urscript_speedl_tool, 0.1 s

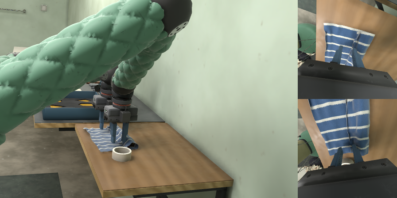R -62 442 1138, 0 100 0, 87 0 49, 30. L -121 442 1268, 0 100 0, 91 0 41, 30. Camera 476, 3 24 97, 99 -11 0

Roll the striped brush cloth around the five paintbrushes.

speedl(in_tool([0.014, -0.042, -0.038, 0.00, 0.00, -0.09]), a=5) # right
rq_move(175) # right
speedl(in_tool([-0.004, -0.048, -0.030, 0.00, 0.00, 0.00]), a=5) # left
rq_move(174) # left
